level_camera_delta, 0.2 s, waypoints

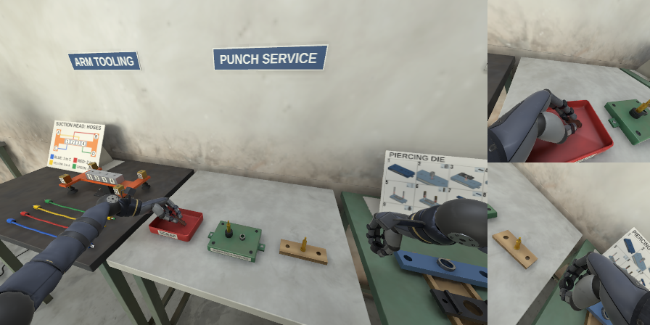R 352 407 312, 0 100 0, 9 0 100, 19, tips 15 31 124, 21 65 125, 4 64 125, -13 60 122, -27 62 109. L -260 506 513, 74 64 -21, -27 0 -96, 3, tips 15 -37 124, 24 -55 126, 6 -55 125, -10 -43 56, -22 -42 51. Base. Camera 548, 0 46 89, 100 0 0

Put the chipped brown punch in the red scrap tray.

R500500500500500500485t501515495i499490497m500494498r500500500 L500504500500500500497t503486495i498509497m500506498r500501500l501501501 B500500500
